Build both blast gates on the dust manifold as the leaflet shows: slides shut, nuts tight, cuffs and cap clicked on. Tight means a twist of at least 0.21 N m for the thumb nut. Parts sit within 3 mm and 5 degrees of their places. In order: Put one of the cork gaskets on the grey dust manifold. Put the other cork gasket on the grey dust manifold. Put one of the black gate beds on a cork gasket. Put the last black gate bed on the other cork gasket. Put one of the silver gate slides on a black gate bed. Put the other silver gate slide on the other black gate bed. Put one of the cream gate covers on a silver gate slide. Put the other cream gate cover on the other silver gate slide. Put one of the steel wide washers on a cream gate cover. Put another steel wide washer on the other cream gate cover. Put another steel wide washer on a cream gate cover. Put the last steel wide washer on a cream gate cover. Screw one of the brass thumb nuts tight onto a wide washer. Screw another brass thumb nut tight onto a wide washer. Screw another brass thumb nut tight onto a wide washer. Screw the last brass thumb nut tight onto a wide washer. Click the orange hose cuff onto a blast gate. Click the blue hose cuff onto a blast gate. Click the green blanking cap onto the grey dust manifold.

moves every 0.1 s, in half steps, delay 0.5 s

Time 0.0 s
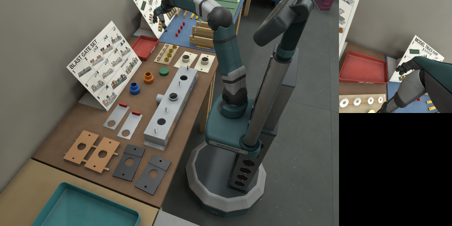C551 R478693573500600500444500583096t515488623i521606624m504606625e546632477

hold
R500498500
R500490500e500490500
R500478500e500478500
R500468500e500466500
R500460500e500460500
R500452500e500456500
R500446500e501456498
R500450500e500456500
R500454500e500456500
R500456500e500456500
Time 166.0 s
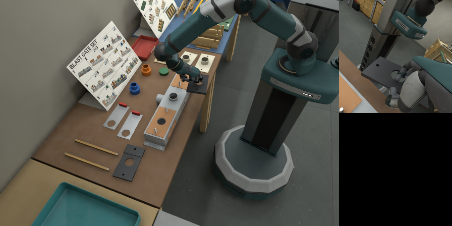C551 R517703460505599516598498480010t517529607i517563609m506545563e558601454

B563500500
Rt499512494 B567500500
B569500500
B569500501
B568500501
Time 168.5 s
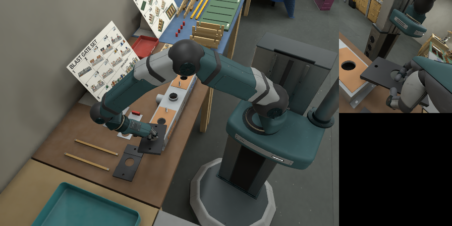C551 R466708383507598520598498479010t516529607i518563609m506545563e505605379

R493570458514504499500
R495560478507502501500
R498544493
R500532500500500500500
R499524502
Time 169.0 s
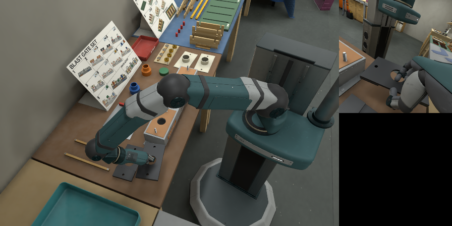C551 R463727366512592537597497475010t516529607i518563609m506545563e497627366

R499524502t502512494
R500520500
R502518501
hold
R500504500t501509496i503488494
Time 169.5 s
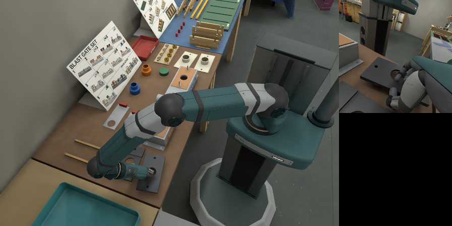C551 R462739363513590541597498474010t516529607i518563609m506545563e495638363

Rt500503498i501496498
R500500500t500499500i500501500
Rt499496501i499504500
Rt499494500i498506500
Rt500494500i499507500m500499505
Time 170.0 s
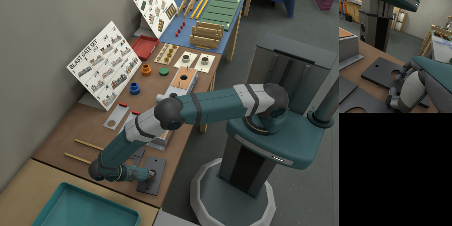C551 R462742363513591540597498474010t517529607i518563609m506545563e494641363

Rt500496499i499504499m500498507
Rm500499507
Rt500498499m500500506
hold
Rt500500499
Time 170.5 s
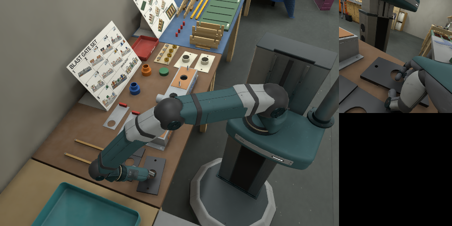C551 R462742363513591540597498474017t516524608i517568609m506545563e494641363

Rt500501500m500500501
hold
R500498500i500501500m500500501
R500484500
R500464500i500501500
R502442501
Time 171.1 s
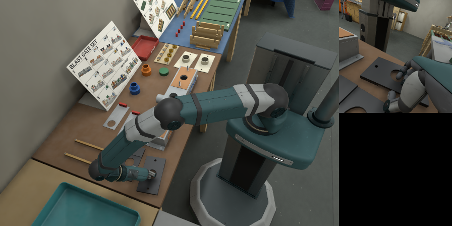C551 R462742363513591540597498474021t517521606i517571608m506543574e494641363

R502430501
R500436500
R500450500
R500474500
R500490500
hold
